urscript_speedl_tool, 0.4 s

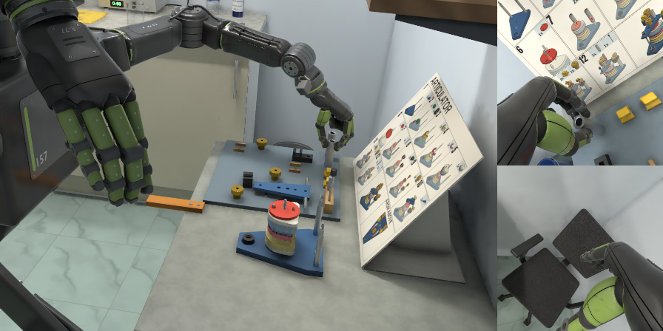R -127 265 458, 0 100 0, 73 0 -68, 96, tips 15 -12 123, 21 106 124, 4 106 125, -13 107 122, -28 104 102. L 242 571 1135, 0 100 0, -99 0 12, 13, tips 15 -33 124, 24 -60 125, 6 -61 125, -10 -40 64, -21 -39 57. Base. Camera 645, 3 49 87, 100 -7 0

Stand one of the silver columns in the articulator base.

speedl(in_tool([0.000, 0.000, 0.000, 0.00, 0.00, 0.00]), a=5) # right
rq_move(0) # right
set_thumb([0.000, 0.000, 0.000]) # right
set_index([0.000, 0.000, 0.000]) # right
set_middle([0.000, 0.000, 0.000]) # right
set_ring([0.000, 0.000, 0.000]) # right
set_little([0.000, 0.000, 0.000]) # right
speedl(in_tool([0.000, 0.000, -0.006, 0.00, 0.00, 0.00]), a=5) # left
rq_move(255) # left
set_thumb([0.000, 0.000, 0.000]) # left
set_index([-0.001, 0.004, -0.001]) # left
set_middle([0.000, 0.004, -0.001]) # left
set_ring([0.000, 0.000, -0.011]) # left
set_little([-0.001, 0.000, -0.008]) # left
set_base([0.000, 0.000, 0.000])
